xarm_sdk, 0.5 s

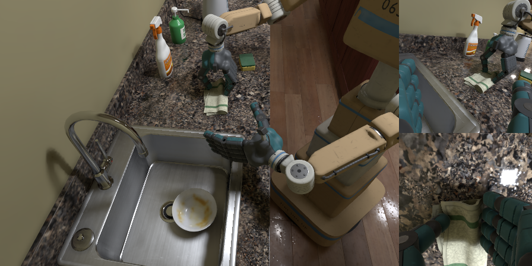R 439 -459 899, -1 1 -100, -73 68 2, 54, tips 0 -41 180, 43 39 183, 14 39 183, -14 39 183, -43 39 183. L 591 -169 992, 0 -99 -11, -97 -2 23, 156, tips 0 97 180, 43 -93 183, 14 -93 183, -14 -93 183, -43 -93 183. Camera 974 258 1650, -32 -56 -77, -81 58 -8
right.set_servo_cartesian([438.7, -458.6, 899.0, 178.9, 0.1, -132.8])
right.set_gripper_position(295)
right.move_thumb(0.0, -40.6, 180.0)
right.move_index(42.7, 39.4, 183.4)
right.move_middle(14.2, 39.4, 183.4)
right.move_ring(-14.2, 39.4, 183.4)
right.move_little(-42.7, 39.4, 183.4)
left.set_servo_cartesian([590.9, -168.7, 991.5, 115.6, -75.5, -25.1])
left.set_gripper_position(850)
left.move_thumb(0.0, 96.6, 180.2)
left.move_index(42.7, -93.4, 183.4)
left.move_middle(14.2, -93.4, 183.4)
left.move_ring(-14.2, -93.4, 183.4)
left.move_little(-42.7, -93.4, 183.4)

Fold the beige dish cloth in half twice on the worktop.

right.set_servo_cartesian([438.8, -460.6, 902.4, 180.6, 0.2, -133.0])
right.set_gripper_position(285)
right.move_thumb(0.0, -40.2, 180.0)
right.move_index(42.7, 38.5, 183.4)
right.move_middle(14.2, 38.5, 183.4)
right.move_ring(-14.2, 38.5, 183.4)
right.move_little(-42.7, 38.4, 183.4)
left.set_servo_cartesian([591.1, -168.8, 991.3, 115.6, -75.5, -25.1])
